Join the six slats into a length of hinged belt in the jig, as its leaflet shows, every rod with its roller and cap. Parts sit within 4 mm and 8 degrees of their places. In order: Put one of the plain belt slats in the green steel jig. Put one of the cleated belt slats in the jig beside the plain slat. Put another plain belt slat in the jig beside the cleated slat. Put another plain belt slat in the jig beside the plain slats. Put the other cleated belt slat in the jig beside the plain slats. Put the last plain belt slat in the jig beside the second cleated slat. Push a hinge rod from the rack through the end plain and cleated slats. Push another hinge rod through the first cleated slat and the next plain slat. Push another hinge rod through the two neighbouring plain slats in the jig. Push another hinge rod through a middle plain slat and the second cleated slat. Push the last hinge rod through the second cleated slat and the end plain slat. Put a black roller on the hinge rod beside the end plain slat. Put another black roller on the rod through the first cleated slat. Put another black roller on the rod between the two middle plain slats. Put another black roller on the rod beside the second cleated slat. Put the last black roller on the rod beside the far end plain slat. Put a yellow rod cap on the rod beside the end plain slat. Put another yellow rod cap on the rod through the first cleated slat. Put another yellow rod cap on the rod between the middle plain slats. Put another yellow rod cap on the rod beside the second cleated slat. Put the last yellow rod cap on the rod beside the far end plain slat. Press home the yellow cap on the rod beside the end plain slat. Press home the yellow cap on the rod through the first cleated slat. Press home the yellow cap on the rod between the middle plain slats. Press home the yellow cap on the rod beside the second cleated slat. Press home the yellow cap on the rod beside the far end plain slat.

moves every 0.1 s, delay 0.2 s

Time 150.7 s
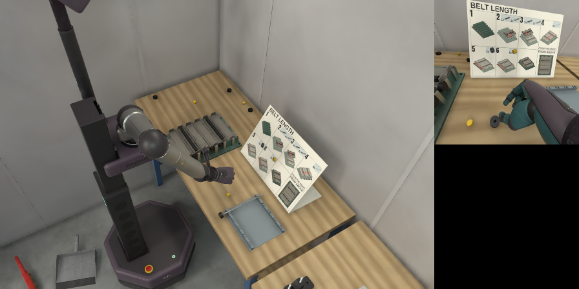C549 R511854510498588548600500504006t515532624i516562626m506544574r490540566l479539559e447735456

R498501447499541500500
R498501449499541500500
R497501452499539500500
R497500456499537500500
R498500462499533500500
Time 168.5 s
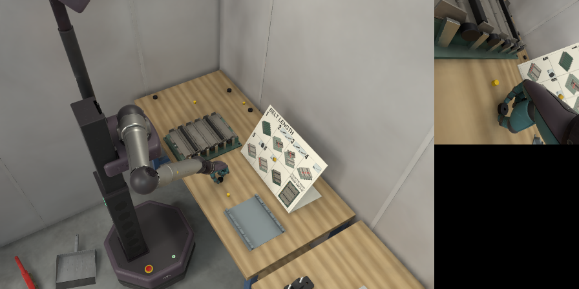C549 R506869518526595485550500586014t515526624i515568626m506544574r490540566l479539560e438768442

Rt500505499i500495499m500500499r500500498l500500498
Rm500500497r500500497
R500499500t500506499i500495499l500500497
R499492501m500500497r500500497
R499483501499499499500i501495499m500500497l501501498
R498466503495498499500m500500497r500501498l501501498e508455510
R498451503491496500500r500501498e514428521
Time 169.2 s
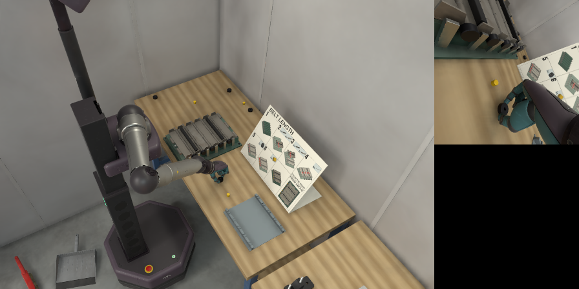C549 R506868518526595485550500586012t515528624i515566626m507544571r490540562l478539557e438767442

R497440505486493500500l500500499
R496436507483492500500m500500499
R492438512481490500500e511397564
R488442517479490500500e506400578
R480451527478489500500e504416581
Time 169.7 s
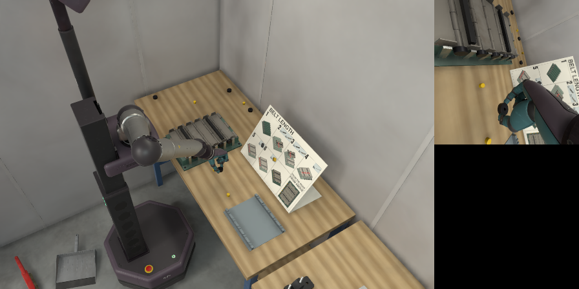C549 R505846518529592472543514589012t515528624i515566626m507544568r490541560l479540555e442739452

R472463536477489500500e506436578
R464477546477489500500
R458489553477489500500
R455497556478489500500
R454500556479489500500
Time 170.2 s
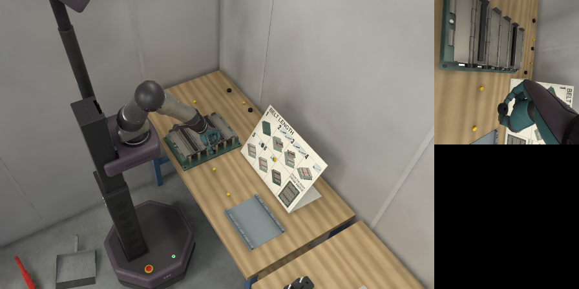C549 R495829531535579449529542586012t515528624i515566626m507544568r490541560l479540555e446706482

R454501556480490500500e556513574
R454502555480490500500e553520583
R454502555480490500500e547526591
R453502556479489500500e536530600
R451502558478489500500e523535606
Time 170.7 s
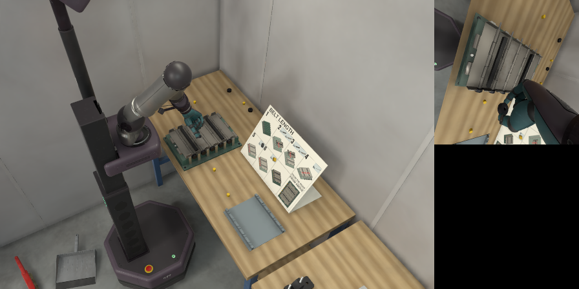C549 R477828554544561434518566573012t515528624i515566626m507544568r490541560l479540555e467708511

R450502560478489500500e510539607
R448503561477489500500e496541606
R449505559477489500500e485545600
R450509556477488500500e475548594
R457519548477488500500e471552583
